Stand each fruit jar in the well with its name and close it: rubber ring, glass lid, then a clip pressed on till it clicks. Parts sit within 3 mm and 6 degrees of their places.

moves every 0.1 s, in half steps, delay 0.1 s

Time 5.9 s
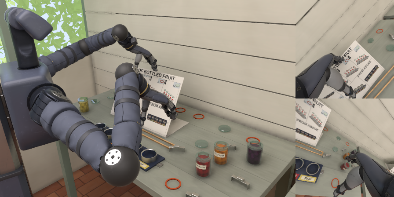C523 R503611469500600500587500549096t515488623i521606624m504606625r487607622l472604602e480596383 L492596565500600500413500451096t515512623i521394624m504394625r487393622l472396602e415572607

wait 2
Li501500500r500511501l500502501
Li502500500m501500500r500542494l502524507
Li502500500m502500500r502564467l506554496
Lr503551448l507561468
Lr502524457l504538454
Ll502511463
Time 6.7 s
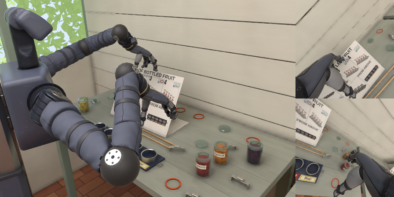C523 R503611469500600500587500549096t515488623i521606624m504606625r487607622l472604602e480596383 L492596565500600500413500451096t515512623i523394624m506394625r489457591l477450598e415572607

Ll500500484
Lt500499500i501502501m500501500r500499494l501500494
L497516502t500495501i501508501m500505500r500499495
L489544506500502500500
L472564516500504500500t500492501m500505500
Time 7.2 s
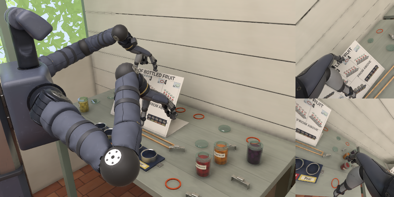C523 R503611469500600500587500549096t515488623i521606624m504606625r487607622l472604602e480596383 L492597565500600500413500451096t515511623i524397625m506395625r490460567l479461560e414573607

L449572532500506500500i500502500m500505500
L427564544500506500500t500498500m500501500
L414548549500506500500t500491501i499505500m500505500r500500498
L409532553500508500500t500499500i499500500m500502500r500500499e388518544
L405524554498508501500t500501500i500499500e376510536
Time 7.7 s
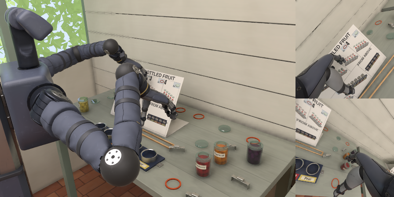C523 R503611470500600500587500549096t515488623i521606624m504606625r487607622l472604602e480596383 L477614574500600500410500456084t515502625i524405626m506401625r490460566l479461559e397584617

L403516555498506501500r500500501e371504526
L404510556498506501500
L406504558500506500500
L404502556501506502500
L403504555500506503500
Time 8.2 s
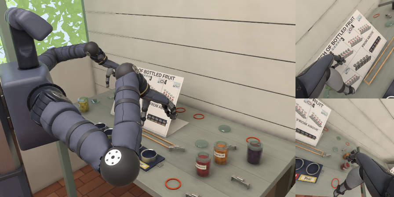C523 R503611469500600500587500549096t515488623i521606624m504606625r487607622l472604602e480596383 L452618588501600500408501462084t515503625i524404626m506403625r490460566l479461559e361585622

L404504556498506501500
L404506556500506500500
L404512556500506500500
L404518556500508500500
L406524555500506500500e393488418
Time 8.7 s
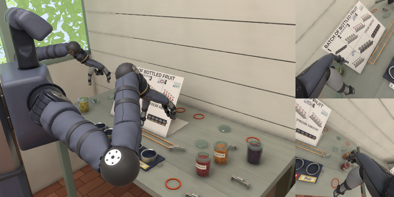C523 R503611469500600500587500549096t515488623i521606624m504606625r487607622l472604602e480596383 L425620603500600500406500467084t515503625i524404626m506403625r490460566l479461559e323582610

L409532553500506500500e412490419
L414544552498506501500e431492427
L424560546500506503500e450494442
L441572535501506502500e469496460
L462570522500506500500e487498480
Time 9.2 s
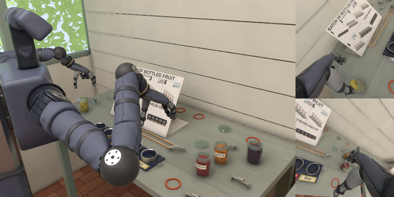C523 R503611469500600500587500549096t515488623i521606624m504606625r487607622l472604602e480596383 L401630616500600499404500473084t515503625i524404626m506403625r490460566l479461559e302580589

L481558512500504500500
L494536505
L498516501
hold
hold
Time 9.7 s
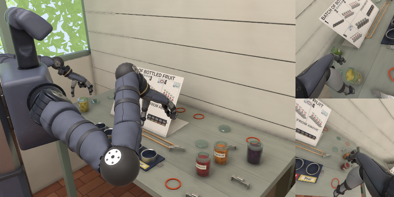C523 R503611469500600500587500549096t515488623i521606624m504606625r487607622l472604602e480596383 L396643620500600500403500476084t515503625i524404626m506403625r490460566l479461559e300579587

L500514500
L501530502500502500500
L501540502
L501544502
L500540500
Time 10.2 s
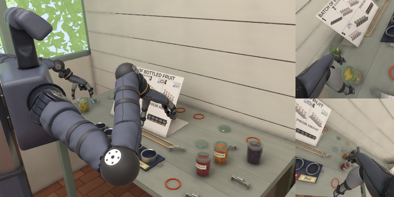C523 R503611469500600500587500549096t515488623i521606624m504606625r487607622l472604602e480596383 L396649620500600500403500476084t515503625i524404626m506403625r490460566l479461559e301579588

L499530498
L499516498
hold
L500500500
Lt500496500i500504500m500504500
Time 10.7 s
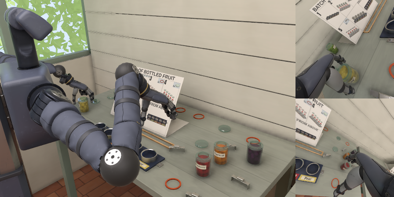C523 R503611469500600500587500549096t515488623i521606624m504606625r487607622l472604602e480596383 L396655620500600500403500476084t515503625i524404626m506403625r490460566l479461559e302579590

Lm500505500
Lt500496500i500504500m500505500
Lt500496500i500504500m501505500
Lt500496500i500504500m501505500
Lt500496500i500504500m500505500
Lt500496500i500504500m500505500
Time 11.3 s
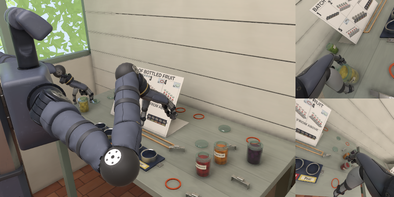C523 R503611469500600500587500549096t515488623i521606624m504606625r487607622l472604602e480596383 L396655620500600500403500476071t515497625i524410626m507411625r490460566l479461559e303579590

Lt500496500i500504500m500505500
Lt500496500i500505500m500505500
Lt500496500i500505500m500505500
Lt500496500i500505500m500505500
Lt500496500i500505500m500502500
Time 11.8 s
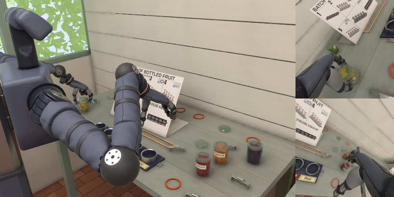C523 R503611469500600500587500549096t515488623i521606624m504606625r487607622l472604602e480596383 L396655620500600500403500476058t515491625i524417626m506418625r490460566l479461559e303579590

Lt500496500i500505500m500499500
Lt500501500i500505500m500499500
Lt500496500i500502500m500504500
Lt501487498i499506499m500508498r500500498l500499498
Lt501478497i499509499m500511498r500500497l501500497
Lt501478496i499510498l501500497
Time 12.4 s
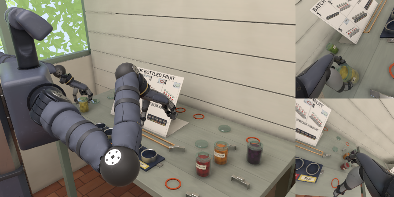C523 R503611469500600500587500549096t515488623i521606624m504606625r487607622l472604602e480596383 L396655620500600500403500476052t515488624i524421625m506421625r490460565l479461558e303579590

Lt501477496i499512498m499512497r500500497l501500497
Lr500500497
Ll500500498
Lr500500497l500500498
hold
L500494500r500499497l500499498
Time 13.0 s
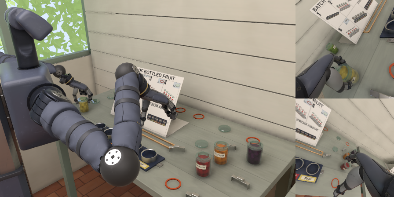C523 R503611469500600500587500549096t515488623i521606624m504606625r487607622l472604602e480596383 L396655620500600500403500476050t515487624i524422625m506421625r490460560l479461554e303579590

L504472499501502502500e492504493
L512444493500506500500e494508492
L536432477500512500500r500499499l500499499
L559434459500516500500
L581448447500518500500
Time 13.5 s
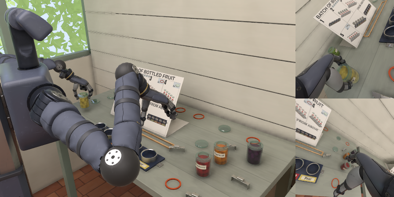C523 R503611469500600500587500549096t515488623i521606624m504606625r487607622l472604602e480597384 L399646618500600500402500481050t515487624i524422625m506421625r490459558l479460552e302580590

L590468443500520500500r499499499l500499499
L593482440500520500500
L593490440500518500500
L592494439500518500500r500498499
L593498438499518498500
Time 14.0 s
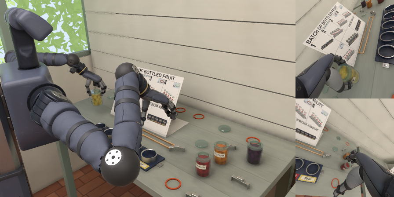C523 R503611470500600500587500549096t515488623i521606624m504606625r487607622l472604602e480597384 L423638603499600500400499498050t515487624i524422625m506421625r490458556l478458551e320583607

L592498436499520498500
L588498434500520500500e614514543
L584498429502518499500e614506533
L581498425502518499500
L576498418500518500500
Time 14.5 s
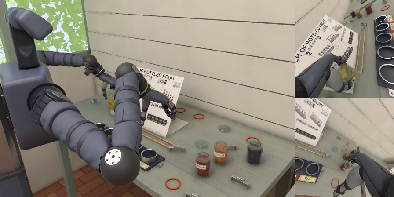C523 R503611470500600500587500549096t515488623i521606624m504606625r487607622l472604602e480596383 L448638586499600500401499516050t515487624i524422625m506421625r490457556l478458551e350587621

L572498416499518498500
L567498413499518498500
L564498410500520497500e613502486
Re500500500 L558498405502520499500
L554498403500518500500
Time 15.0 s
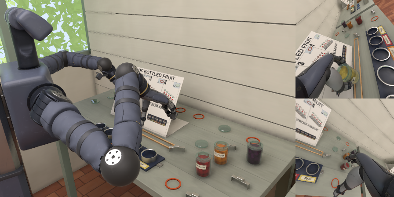C523 R503611469500600500587500549096t515488623i521606624m504606625r487607622l472604602e480597384 L467638563499600500406499533050t515487624i524422625m506421625r490457556l478458551e382590621

L547496400499518498500
L540498398499518498500
L536498396499518498500
L532498394500518500500
L531498393500520500500
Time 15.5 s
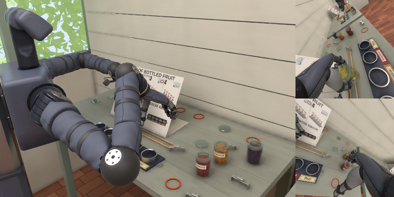C523 R503611469500600500587500549096t515488623i521606624m504606625r487607622l472604602e480596383 L480638536499600500413499549050t515487624i524422625m506421625r490457556l478458551e409591611

L531498393499520498500
L529498394499518498500e573500431
L530498395499518498500e568496427
L528506400499518498500e561500425
L524516410500516500500
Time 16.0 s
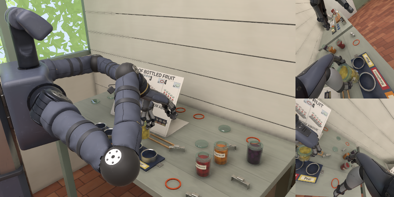C523 R503611469500600500587500549096t515488623i521606624m504606625r487607622l472604602e480596383 L489638508499600500423499564050t515487624i524422625m506421625r490457556l478458551e431592593

L517524437500512500500
L510528464499510498500
L503520488
hold
L498498501
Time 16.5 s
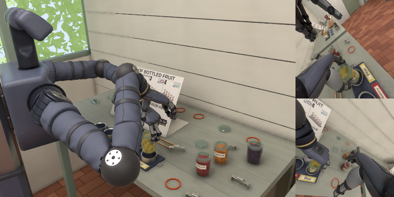C523 R503611469500600500587500549096t515488623i521606624m504606625r487607622l472604602e480596383 L494645492499600500430499572050t515487624i524422625m506421625r490457556l478458551e439595581

hold
hold
L499510498502500499500
L496522498
L496530498
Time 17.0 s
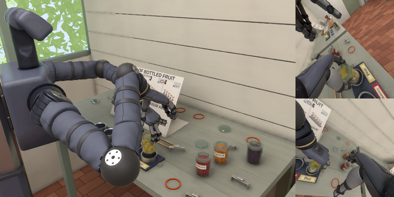C523 R503611469500600500587500549096t515488623i521606624m504606625r487607622l472604602e480596383 L494646492500600500430500572050t515487624i524422625m506421625r490457556l478458551e439596580

L499530498499500498500
L500526500
L500518500t500483498i499509499m501509498
L498510501t500494500i500503500m500503500
Lt500501500i500499500m500499500
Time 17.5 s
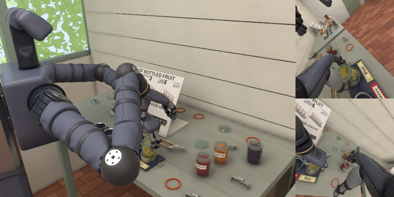C523 R503611469500600500587500549096t515488623i521606624m504606625r487607622l472604602e480596383 L494653492500600500430500572051t515487624i524422625m506421625r490457556l478458551e438600580

Lt500502500i500498500m499498500
Lt500503500i500497500m500497500
Lt500504500i500496500m500496500
L500500500t500505500i500493500m500494500r500502504l500502504
Lm500495500r500501503l500501503
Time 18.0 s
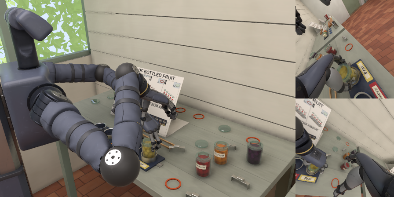C523 R503611469500600500587500549096t515488623i521606624m504606625r487607622l472604602e480596383 L493654492500600500430500572060t515491624i524417625m506416625r490457556l478458551e438601580

Lr500502507l501502506
Lr500501504l501501503
Lr500500504
Lr500500502l500500502
Lr500500502
Lr500500502
Lr500500502l500500502
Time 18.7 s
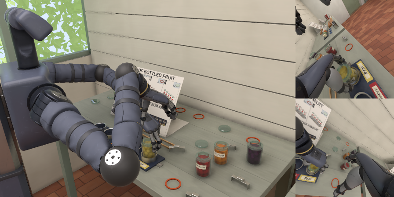C523 R503611469500600500587500549096t515488623i521606624m504606625r487607622l472604602e480596383 L493654492500600500430500572067t515494624i524413625m506412625r490459565l478461558e438601580

L500494500t500504500i500496500m500496500r500501501
L500472500t500506500i500494500m500494500r500501501l501500501
L497446502
L484430522500496500500e494456522
L470430543500490500500e480452543
L453452567501488502500
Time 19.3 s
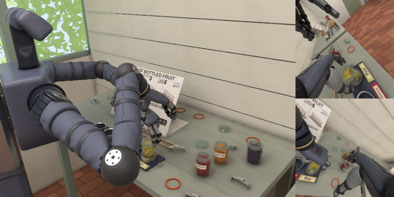C523 R503611469500600500587500549096t515488623i521606624m504606625r487607622l472604602e480596383 L492644494501600500430500571078t515500624i524407625m506407625r490460566l479461559e438595582

L443476583501488502500
L439492591498488501500
L439498591498488501500
L437500589501488502500
L437500589501486502500e412494566
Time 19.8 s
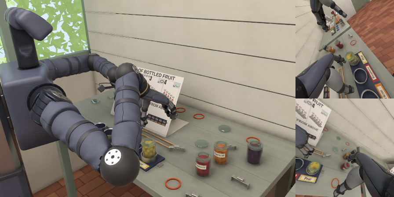C523 R503611469500600500587500549096t515488623i521606624m504606625r487607622l472604602e480596383 L477637515501600500422501562079t515500624i524407625m506406625r490460566l479461559e422591602

L437502589501486502500e404490562
L436502590501488502500
L436502590500488503500
L437500589498488501500
L439500591500488500500
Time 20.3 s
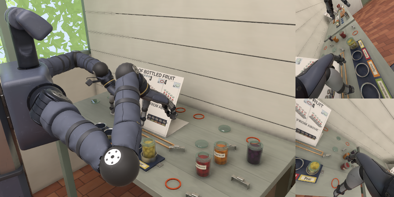C523 R503611469500600500587500549096t515488623i521606624m504606625r487607622l472604602e480596383 L460637539500600500415500552079t515500624i524407625m506406625r490460566l479461559e394590618

L439500591501488502500
L440500589501488502500
L440500589501488502500
L441500591501486502500
L444500591500486500500
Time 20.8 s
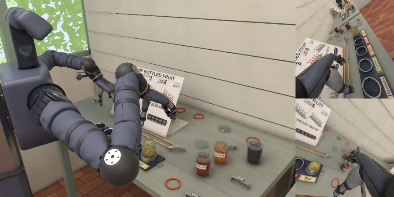C523 R503611469500600500587500549096t515488623i521606624m504606625r487607622l472604602e480596383 L443637563500600500409500542079t515500624i524407625m506406625r490460566l479461559e357588622

L447500594500488500500
L448500596500488503500
L454500597500486503500
L459500600500486500500
L463500602500488500500e451494472
